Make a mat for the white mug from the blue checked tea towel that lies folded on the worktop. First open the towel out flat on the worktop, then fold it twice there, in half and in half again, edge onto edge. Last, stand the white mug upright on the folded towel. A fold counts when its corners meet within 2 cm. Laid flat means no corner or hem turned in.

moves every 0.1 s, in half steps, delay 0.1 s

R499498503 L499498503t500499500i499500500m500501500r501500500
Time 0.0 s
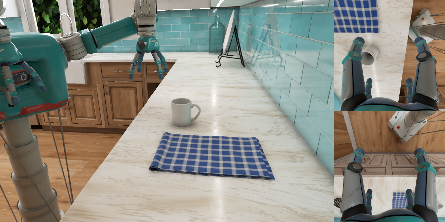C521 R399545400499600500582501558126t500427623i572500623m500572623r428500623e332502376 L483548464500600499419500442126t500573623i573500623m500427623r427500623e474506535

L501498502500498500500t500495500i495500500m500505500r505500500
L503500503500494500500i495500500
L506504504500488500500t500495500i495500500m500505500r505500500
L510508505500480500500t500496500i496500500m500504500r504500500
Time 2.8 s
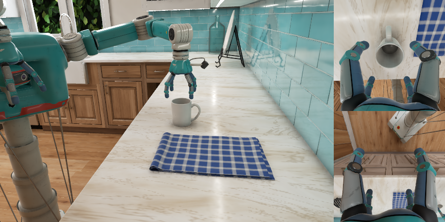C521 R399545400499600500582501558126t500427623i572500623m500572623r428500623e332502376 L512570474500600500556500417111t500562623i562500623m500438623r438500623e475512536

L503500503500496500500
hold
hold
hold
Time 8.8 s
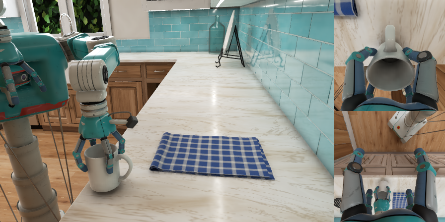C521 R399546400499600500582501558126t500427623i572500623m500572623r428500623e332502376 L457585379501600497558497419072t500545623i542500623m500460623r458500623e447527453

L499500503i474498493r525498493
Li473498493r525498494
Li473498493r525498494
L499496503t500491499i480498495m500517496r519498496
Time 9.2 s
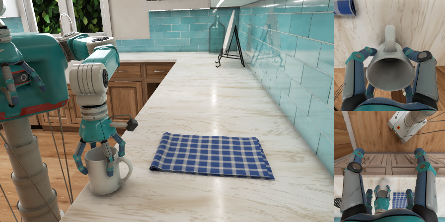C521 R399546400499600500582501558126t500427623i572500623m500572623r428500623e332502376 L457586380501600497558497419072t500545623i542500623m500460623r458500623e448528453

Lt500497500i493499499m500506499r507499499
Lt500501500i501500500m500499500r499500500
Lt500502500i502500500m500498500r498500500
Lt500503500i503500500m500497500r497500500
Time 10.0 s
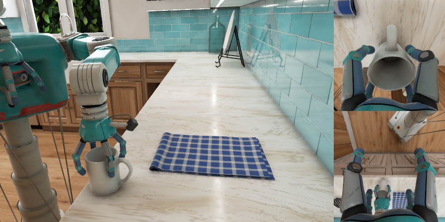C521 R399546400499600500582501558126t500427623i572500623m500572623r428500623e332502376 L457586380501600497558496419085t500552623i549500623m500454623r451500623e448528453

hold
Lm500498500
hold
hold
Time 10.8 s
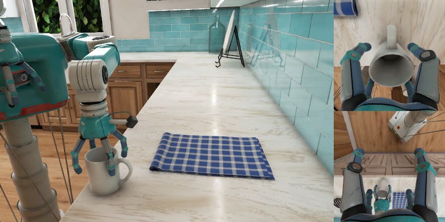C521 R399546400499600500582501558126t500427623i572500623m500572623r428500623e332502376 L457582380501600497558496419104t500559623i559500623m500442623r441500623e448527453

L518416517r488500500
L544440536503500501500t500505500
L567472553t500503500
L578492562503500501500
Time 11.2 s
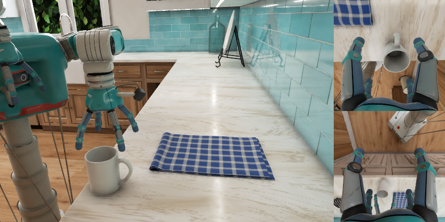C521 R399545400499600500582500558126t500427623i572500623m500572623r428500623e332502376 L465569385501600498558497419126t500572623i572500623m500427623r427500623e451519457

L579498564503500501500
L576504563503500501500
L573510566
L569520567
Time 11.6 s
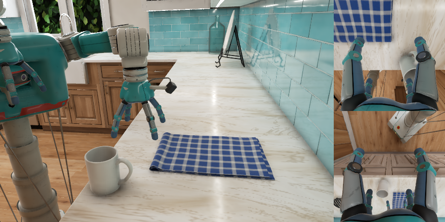C521 R399546400499600500582500558126t500427623i572500623m500572623r428500623e332502376 L482569399500600499558499419126t500573623i572500623m500427623r427500623e462519468

L568530568503500501500
L561538568
L557544567500500500500
L555548568
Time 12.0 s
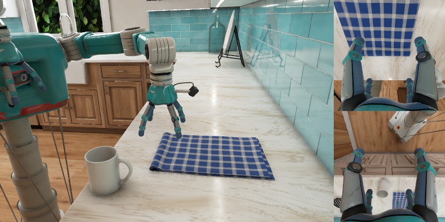C521 R399546400499600500582500558126t500427623i572500623m500572623r428500623e332502376 L497577414500600500558500418126t500573623i572500623m500427623r427500623e470522480

L554548566
L550552559
L540556550
L523554530
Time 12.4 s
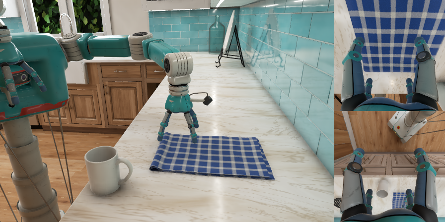C521 R399546400499600500582501558126t500427623i572500623m500572623r428500623e332502376 L508589427500600500558500418126t500573623i572500623m500427623r427500623e475527490

L508544512
L499532503
L498520501
L498510501
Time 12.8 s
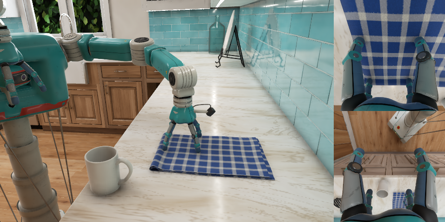C521 R399546400499600500582501558126t500427623i572500623m500572623r428500623e332502376 L511598430500600500558500418126t500573623i572500623m500427623r427500623e476533492

hold
hold
hold
hold
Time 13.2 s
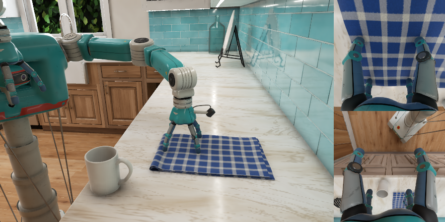C521 R399545400499600500582501558126t500427623i572500623m500572623r428500623e332502376 L511599430500600500558500418126t500573623i573500623m500427623r427500623e476533492

Lm500501501
L498502505500504500500t500499500
L495500510500508500500
L494500521503516501500i501500500m500502500
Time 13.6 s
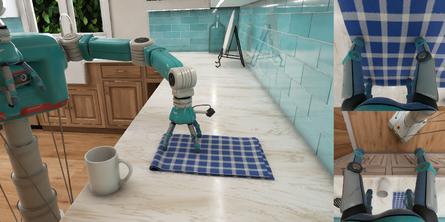C521 R399546400499600500582501558126t500427623i572500623m500572623r428500623e332502376 L510599430500600499556499417126t500573623i573500623m500427623r427500623e476533493

L494500532500524500500r501500500
L492500539500530500500m500501500
L491500543500534500500
L491500543500536500500
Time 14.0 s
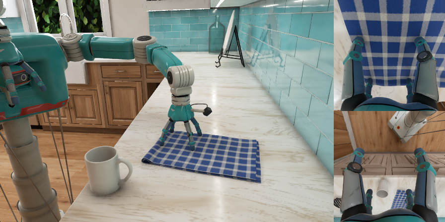C521 R399546400499600500582501558126t500427623i572500623m500572623r428500623e332502376 L509599436500600500540500408126t500573623i573500623m500428623r428500623e478532499

L491500543500538500500i499500500
L492500545501538502500
L490500546501536502500
L490500546500536500500
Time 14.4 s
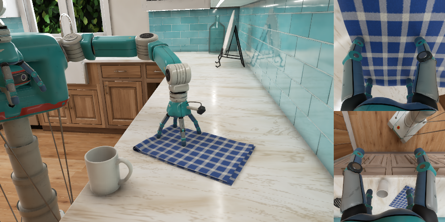C521 R399546400499600500582501558126t500427623i572500623m500572623r428500623e332502376 L508599445500600500513500401126t500573623i573500623m500428623r428500623e479530509

L490500546500538500500m500499500
L492500545500538500500
L492500545500536500500
L490500546501536502500m500501500
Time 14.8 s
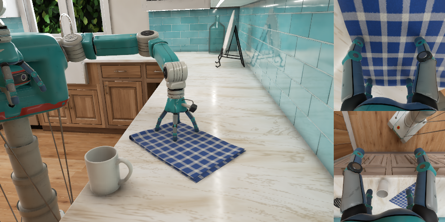C521 R399546400499600500582501558126t500427623i572500623m500572623r428500623e332502376 L506599454501600500486500401126t500573623i573500623m500427623r428500623e480528519

L490500546501536502500r499500500
L491500543500538500500
L491500543500538500500
L490500546501536502500i499500500
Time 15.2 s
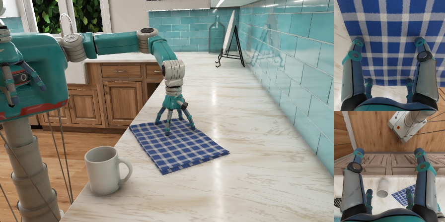C521 R399546400499600500582501558126t500427623i572500623m500572623r428500623e332502376 L505599462500600500462500407126t500573623i573500623m500428623r427500623e479526527

L490500546501536502500
L490500544500538500500r501500500
L491500543500538500500i499500501m500499500
L492500545500536500500
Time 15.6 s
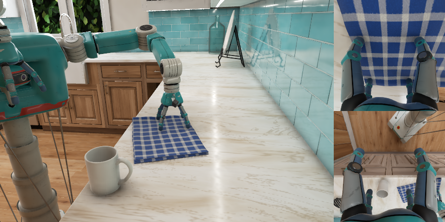C521 R399546400499600500582501558126t500427623i572500623m500572623r428500623e332502376 L503599471500600500438500421126t500573623i573500623m500428623r427500623e477523536

L491500543501534502500
L492500532501526502500
L495500523500518500500
L497500516500512500500r499500500
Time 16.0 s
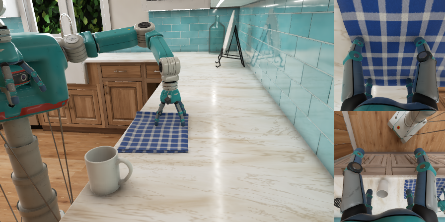C521 R399545400499600500582501558126t500427623i572500623m500572623r428500623e332502376 L501599479500600500422500438126t500573623i573500623m500427623r428500623e475520542

L498500511501508502500
hold
L498500505500502500500
Lm500501500
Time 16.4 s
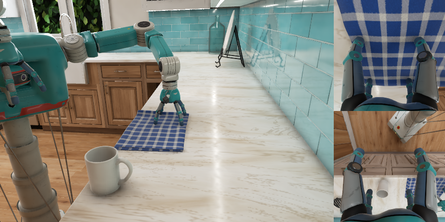C521 R399546400499600500582501558126t500427623i572500623m500572623r428500623e332502376 L501599481500600500418500443126t500572623i573500623m500427623r427500623e474519544

hold
L499498503
L498482501
L496464499500498500500i498500500
L490450489500488500500i499500500
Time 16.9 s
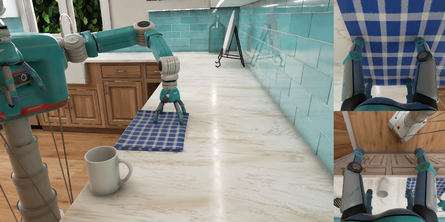C521 R399546400499600500582501558126t500427623i572500623m500572623r428500623e332502376 L501598482500600500418500443126t500572623i573500623m500428623r427500623e474519544

L485448480500482500500i501500499
L485458482500482500500e500486494
L487474487500486500500t500501500i501500500e500488494
L494486494
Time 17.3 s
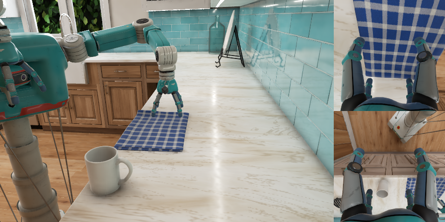C521 R399545400499600500582501558126t500427623i572500623m500572623r428500623e332502376 L498588478500600500424500435126t500572623i572500623m500428623r427500623e474516544

hold
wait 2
Li502500499r499500499
Li508500496r493500496
Li513500493r484500491
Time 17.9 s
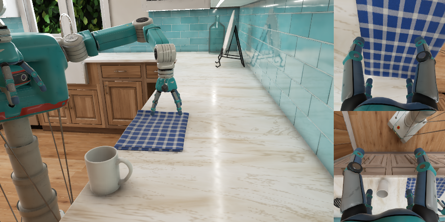C521 R399546400499600500582501558126t500427623i572500623m500572623r428500623e332502376 L498586477500600500426500433126t500573623i573500623m500428623r427500623e474515543

Li519500488r484500491
Lr484500490
Li510500493r489500492
Li506500495
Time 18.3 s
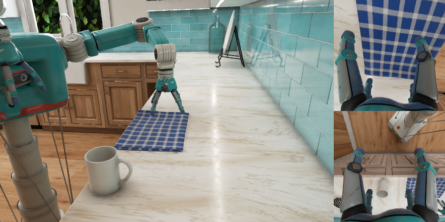C521 R399546400499600500582501558126t500427623i572500623m500572623r428500623e332502376 L498587477500600500426500433126t500573623i590500614m500428623r410500614e474515543

Li504500497
hold
L497498499500498500500t500491500m500509500
L495498498500494500500t500488500m500512500
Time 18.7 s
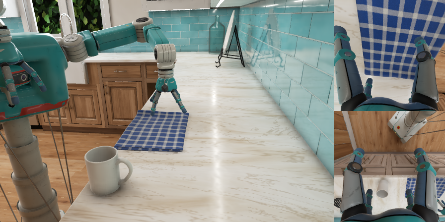C521 R399546400499600500582501558126t500427623i572500623m500572623r428500623e332502376 L498587477500600500426500433126t500573623i597500608m500428623r404500609e474515543

L494496494500490500500t500489500m500511500
L493496492500488500500t500491499m500511499
L490498489500482500500t500493500m500511500
L483498482500474500500t500495500m500512500
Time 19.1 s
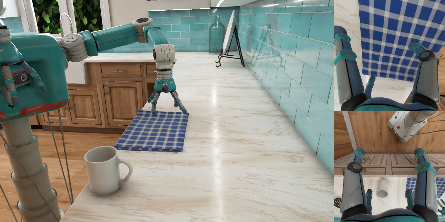C521 R399546400499600500582501558126t500427623i572500623m500572623r428500623e332502376 L496586476500600500432500427102t500558623i596500608m500443623r404500609e474515542

L481498477500470500500t500495500m500512500
L481498477500466500500t500494500m500512500
L480498477500464500500t500492500m500512500
L480498477500466500500t500492500m500512500
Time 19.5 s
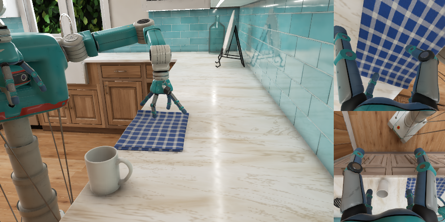C521 R399546400499600500582501558126t500427623i572500623m500572623r428500623e332502376 L493587470500600500452500412081t500551623i596500608m500457623r404500609e475516539

L480498477500466500500t500492500m500512500
L479498475500466500500t500492500m500512500
L479498475500466500500t500489500m500512500
L480498477500466500500t500488500m500508500
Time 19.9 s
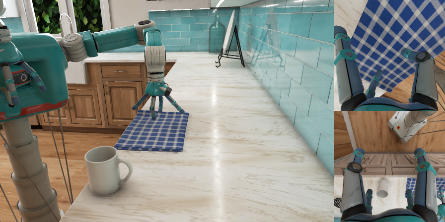C521 R399546400499600500582501558126t500427623i572500623m500572623r428500623e332502376 L488587465500600500477500403057t500541623i596500608m500471623r404500609e477518535

L481496477499464498500t500488500m500506500
L481496475499464498500t500487500m500504500
L480498477500466500500t500498499m500504499
L480498477500466500500t500493497i498500501m500513495r501500501
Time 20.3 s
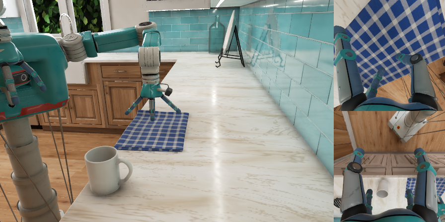C521 R399546400499600500582501558126t500427623i572500623m500572623r428500623e332502376 L484587459500600500504500400035t500526624i596500608m500478623r404500609e478519531

L481498477500466500500t500498499i499500500m500502499r500500499
L479498475500466500500t500491498i499500501m500508497r501500501
L480496477500464500500t500488496i496500503m500513494r503500503
L480496477500466500500t500500501i501500499m500495502r498500498e502498476
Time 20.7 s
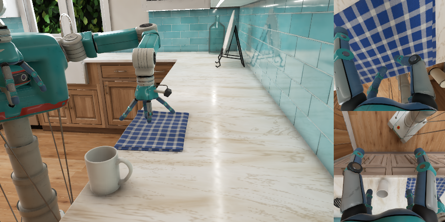C521 R399546400499600500582501558126t500427623i572500623m500572623r428500623e332502376 L480587454500600500530500405021t500520621i595500609m500486621r406500611e479521526

L481498477500466500500t500503503
L481498475500464500500
L480498477500464500500
L480498477500466500500
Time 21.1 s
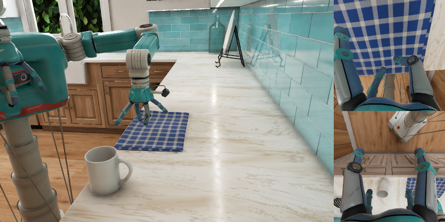C521 R399546400499600500582501558126t500427623i572500623m500572623r428500623e332502376 L476587448500600500555500416027t500521623i595500609m500481623r404500609e479521520

L479498475500466500500
L479498475500466500500
L480498477500466500500
L481498477499466498500
